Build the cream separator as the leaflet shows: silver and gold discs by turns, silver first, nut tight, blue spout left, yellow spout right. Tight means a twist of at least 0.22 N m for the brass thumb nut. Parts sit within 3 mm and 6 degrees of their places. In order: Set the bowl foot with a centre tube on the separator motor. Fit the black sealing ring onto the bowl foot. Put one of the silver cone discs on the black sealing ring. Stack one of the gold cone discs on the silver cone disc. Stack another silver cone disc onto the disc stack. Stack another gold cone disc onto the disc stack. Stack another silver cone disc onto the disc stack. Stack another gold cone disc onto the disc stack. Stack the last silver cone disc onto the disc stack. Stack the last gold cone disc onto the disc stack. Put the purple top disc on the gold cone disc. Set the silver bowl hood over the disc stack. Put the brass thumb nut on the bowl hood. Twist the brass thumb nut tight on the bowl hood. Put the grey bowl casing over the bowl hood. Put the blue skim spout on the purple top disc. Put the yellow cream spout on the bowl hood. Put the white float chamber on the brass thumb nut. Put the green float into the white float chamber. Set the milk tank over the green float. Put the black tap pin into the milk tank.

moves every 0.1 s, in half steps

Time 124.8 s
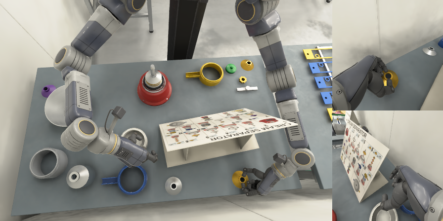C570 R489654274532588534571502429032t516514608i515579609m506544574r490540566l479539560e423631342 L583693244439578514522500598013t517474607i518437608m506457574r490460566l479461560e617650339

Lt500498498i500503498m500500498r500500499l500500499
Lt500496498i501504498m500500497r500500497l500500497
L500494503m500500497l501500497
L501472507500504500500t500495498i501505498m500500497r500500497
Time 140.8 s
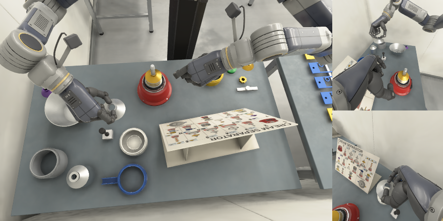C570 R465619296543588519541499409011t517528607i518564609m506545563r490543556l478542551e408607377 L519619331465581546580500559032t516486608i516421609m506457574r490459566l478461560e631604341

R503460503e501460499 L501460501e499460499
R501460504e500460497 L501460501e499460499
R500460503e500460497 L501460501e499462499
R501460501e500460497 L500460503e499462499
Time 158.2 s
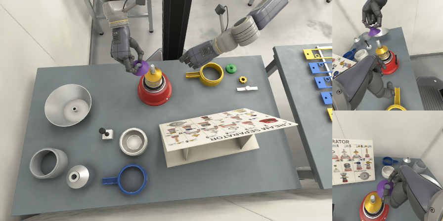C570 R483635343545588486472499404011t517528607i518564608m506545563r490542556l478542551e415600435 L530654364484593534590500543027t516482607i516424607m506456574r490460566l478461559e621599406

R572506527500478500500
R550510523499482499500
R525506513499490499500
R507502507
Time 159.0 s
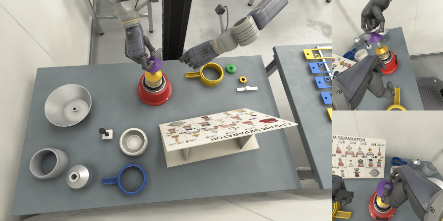C570 R492636347547588491482500402011t517528607i518564608m506545563r490542556l478542551e416601432 L530654364484593534590500543027t516482607i516424607m506456574r490460566l478461559e621599406

R500506508
R501508507
R501512504
R501518504
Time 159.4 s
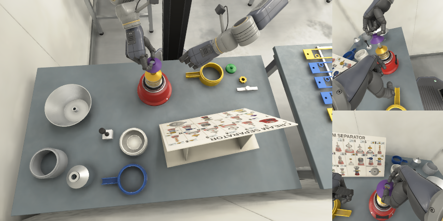C570 R492639348547588492482501402011t517528607i518564608m506545563r490542556l478542551e417601433 L530654364484593534590500543027t516482607i516424607m506456574r490460566l478461559e621599406

R500528503
R500546503
R500558503
R501552501
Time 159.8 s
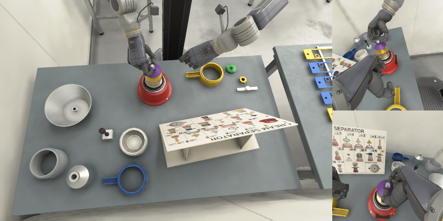C570 R492650348547588492482501402011t517528607i518564608m506545563r490542556l478542551e419604436 L530654364484593534590500543027t516482607i516424607m506456574r490460566l478461559e621599406

R500538503
R500518503
R500504503
hold
hold
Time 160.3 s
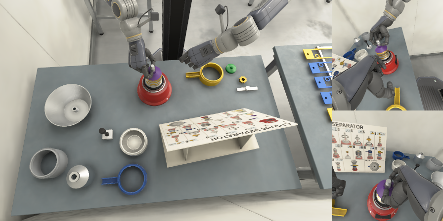C570 R492653348547588492482501402011t517528607i518564608m506545563r490542556l478542551e420605437 L530654364484593534590500543027t516482607i516424607m506456574r490460566l478461559e621599406

hold
Rt500502498i501495498r500501500
R497494503t500501499i500498499
R488474505t500499500i500501500r500499500
R476454506t500497500i500502500r500499500e468466494
R464444502501496504500t500496500i500504500e457450485
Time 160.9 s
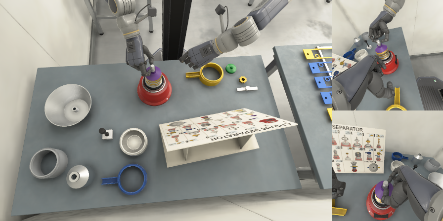C570 R489648348547588492482501402013t517527607i518565608m506545563r490542556l478542551e416601437 L530654364484593534590500543027t516482607i516424607m506456574r490460566l478461559e621599406

R456446496501492507500t499490500i499511499m500499505r500499504l500498504e453438478
R439464480502488511500t499493500m500498507l500499503
R424486463502484514500i499506500m500499508r500499507l501498506
R418500453501482516500m500500506l500500503
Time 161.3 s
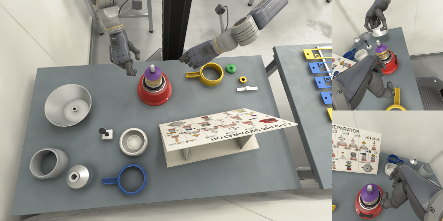C570 R476641344539592497491501400025t516519607i517575607m506543570r490541561l478540555e405585430 L530654364484593534590500543027t516482607i516424607m506456574r490460566l478461559e621599406

R418510450502480517500m500501504r500500504l500500503
R419518452500480518500r500500502l500500502
R421522450499482517500m500500501r500500502
R421524450498484515500m500500501
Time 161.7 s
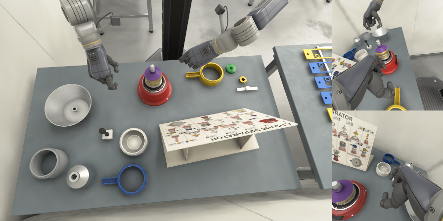C570 R457645332527596503505501400026t517519607i517575608m506544574r490540565l478540558e401567418 L530654364484593534590500543027t516482607i516424607m506456574r490460566l478461559e621599406

R421526450496482517500l501500501
R423528450498482518500
R427528455496484517500l500499501
R444522464496486514500
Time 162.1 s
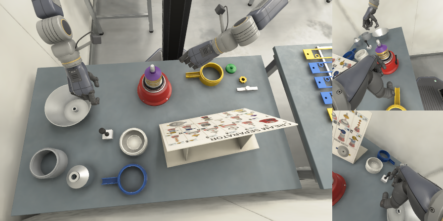C570 R439651320515599503518501402026t517519607i517575608m506544574r490540566l479539559e403568411 L530654364484593534590500543027t516482607i516424607m506456574r490460566l478461559e621599406

R460516477498490510500e512524484
R479508489498494507500
hold
Rl501500500
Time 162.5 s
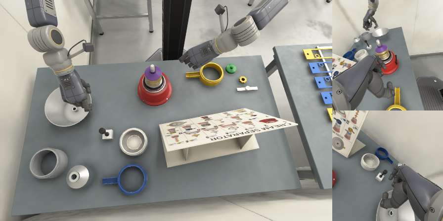C570 R434654316510600503523501403026t517519607i517575608m506544574r490540566l478539560e405571409 L530654364484593534590500543027t516482607i516424607m506456574r490460566l478461559e621599406

hold
hold
B504494505
B511484514
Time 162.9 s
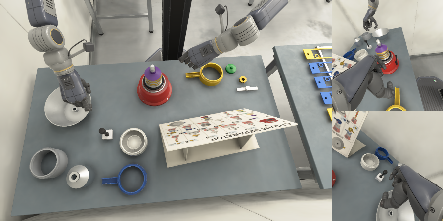C570 R434653316509600503523500403026t517519607i517575608m506544574r490540566l479539560e404571408 L530653364484593534590500543027t516482607i516424607m506456574r490460566l478461559e621599406

B519472524
B526463532
B532456538
B535452541
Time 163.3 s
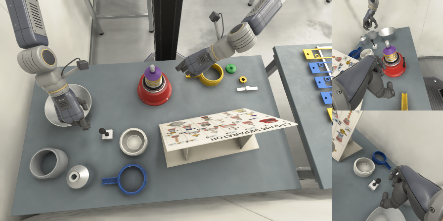C570 R433654296509600503532500405026t517519607i517575608m506544574r490540566l479539560e396571385 L525654352481593532586500551027t516482607i516424607m506456574r490460566l478461559e611599403

B535451543
B534453542
B531458538
B526465532
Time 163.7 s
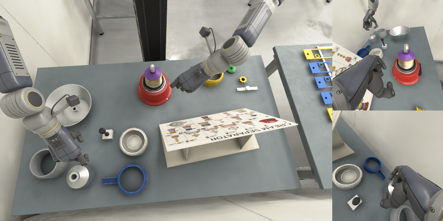C570 R435654268509600505544501410026t517519607i517575608m506544574r490540566l479539560e387570352 L519654336477593530579499562027t516482607i516424607m506456574r490460566l478461559e599599398

B519473524
B511483514
hold
hold
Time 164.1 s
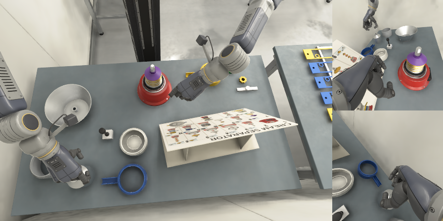C570 R437654258508599506548501412026t517519607i517575608m506544574r490540566l479539560e384570340 L517654329476593529576499566027t516482607i516424607m506456574r490460566l478461559e594599396

hold
hold
hold
hold
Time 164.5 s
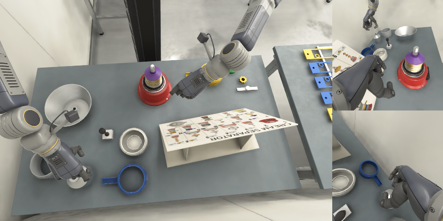C570 R438654259508600505548501412026t517519607i517575608m506544574r490540566l479539560e385571340 L518654331476593528576500565027t516482607i516424607m506456574r490460566l478461559e594599395

hold
hold
R503494506
hold
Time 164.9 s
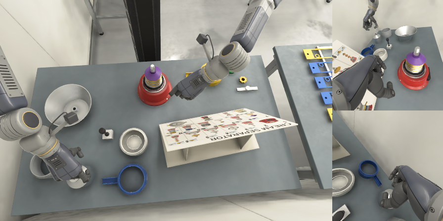C570 R437654259508600505548500412026t517519607i517575608m506544574r490540566l479539560e385571340 L517654330476593529576500565027t516482607i516424607m506456574r490460566l478461559e594599395

hold
Rt501497505i499505507
Rt503489514i498515515
Rt500478517i499525515
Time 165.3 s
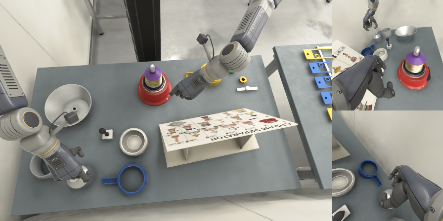C570 R437654259508600505548501412033t518515613i515582617m506544574r490540566l479539560e385571340 L517654330476593529576500565027t516482607i516424607m506456574r490460566l478461559e594599395

Rt498474510i500523507
Rt499481502
Rt498491499
hold
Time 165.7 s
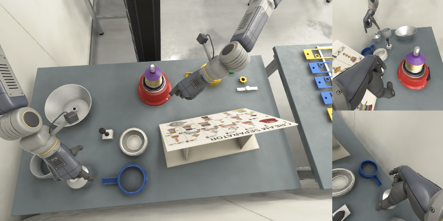C570 R437654259508600505548500412071t516488623i515605624m506544574r490540566l479539560e385571340 L517654330476593529576500565027t516482607i516424607m506456574r490460566l478461559e594599395

Ri500501500
hold
hold
R482496492499498501500t500505501i500489502
R462496478498494504500t500511501i500488502
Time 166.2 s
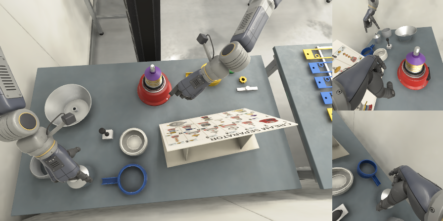C570 R435653257507600505549500413065t515491624i515599625m506544574r490540566l479539560e385571340 L518654330476593529576500565027t516482607i516424607m506456574r490460566l478461559e594599395

R447502467495492507500t500513501i500489501
R441510461495492507500t500512500i500490500
R449526467495492507500t500505500i500496500
R466538480495492507500t500505500i500496500e528530483
